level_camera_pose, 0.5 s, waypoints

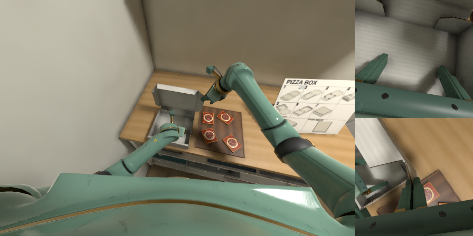R 133 440 408, -35 88 33, 57 -8 82, 2. L -5 614 337, 15 80 58, 97 0 -24, 95. Base. Camera 1512, 0 83 55, 100 0 0
R533610352465588533557492582002 L499654334515580558597500476095 B500500500

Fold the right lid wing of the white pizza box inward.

R531610350476587543581494558000 L499655334514581557597500476095
